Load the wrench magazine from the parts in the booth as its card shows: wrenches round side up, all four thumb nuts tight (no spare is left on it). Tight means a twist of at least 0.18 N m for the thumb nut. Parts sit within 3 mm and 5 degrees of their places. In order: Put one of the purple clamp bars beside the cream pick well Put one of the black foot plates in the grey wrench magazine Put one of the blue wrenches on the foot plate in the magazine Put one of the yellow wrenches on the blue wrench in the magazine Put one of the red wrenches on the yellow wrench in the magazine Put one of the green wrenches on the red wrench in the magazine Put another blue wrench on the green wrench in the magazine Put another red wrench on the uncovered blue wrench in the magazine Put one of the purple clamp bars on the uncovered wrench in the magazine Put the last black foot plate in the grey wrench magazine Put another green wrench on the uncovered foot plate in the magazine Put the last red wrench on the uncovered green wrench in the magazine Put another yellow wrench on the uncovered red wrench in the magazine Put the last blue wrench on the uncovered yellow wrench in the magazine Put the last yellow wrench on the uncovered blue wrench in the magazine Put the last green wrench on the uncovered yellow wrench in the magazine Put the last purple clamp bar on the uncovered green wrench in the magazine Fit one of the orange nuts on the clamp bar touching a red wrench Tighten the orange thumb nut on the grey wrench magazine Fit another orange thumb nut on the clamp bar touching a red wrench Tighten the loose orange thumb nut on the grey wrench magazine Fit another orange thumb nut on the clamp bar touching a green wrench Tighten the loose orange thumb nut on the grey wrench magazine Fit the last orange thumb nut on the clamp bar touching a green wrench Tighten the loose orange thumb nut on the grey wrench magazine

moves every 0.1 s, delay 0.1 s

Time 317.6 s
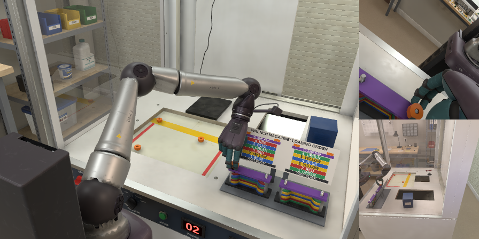C529 R546654448500600500453500412019t515529624i524563625m506562625r490543556l478542551e472586456

Rt502515496m500494498
Ri499492498m500495498
Rt502514496
hold
Rt501512497i499493498m500496498
Rt500505499i499497499m500498499
R500500499500497500500t500499500i500501500m500501500
R500501499500480500500t500497500i500503500m500503500
R500501499500458500500t500496500i500505500m500505500
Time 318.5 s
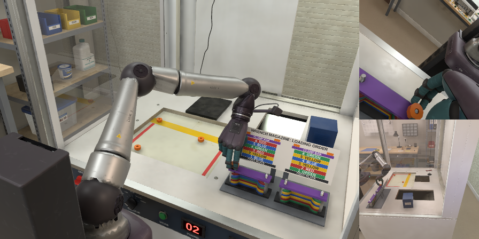C529 R546654448500600500454500411020t515528624i524564625m506563625r490543556l478542551e472586456

R500500499500440500500t500495500i500505500m500506500r500499502l500499503
R500498499500432499500t500497500m500505500r500498506
R500498499500430499500t500499500m500502500l501498506
R500498499499430499500r500499503
R500499499499430499500r500500502l500500503
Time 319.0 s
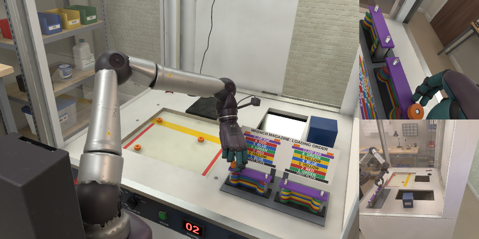C529 R547654448500600501532501405032t515523624i524570625m506570625r490541561l478540555e454574449

R500499499500430499500r500500502l500500502
R499500499500430500500r500500502l500500502
R499501500500430500500r500500502
R499500500501440499500r500500502
R500499500501453499500
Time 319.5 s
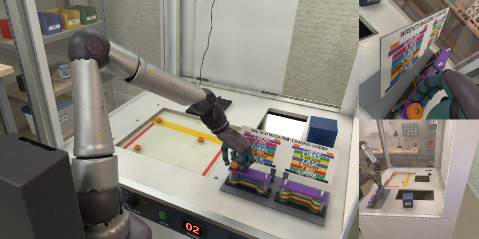C529 R546654448498600499598502480032t515523624i524570625m506570625r490540564l478539559e450555423

R500498500501464499500
R500498499501469499500e521491465
R500498499501471499500
R501498498501471499500e519496473
R501498499501472499500
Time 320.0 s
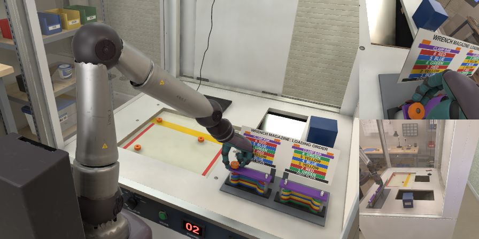C529 R546654448499600499593501538031t515523624i524570625m506570625r490540566l479540559e460548403

R501498499501472500500
R500498499500472500500
R500498499500470500500
R500499500501462500500
R500499500501454500500
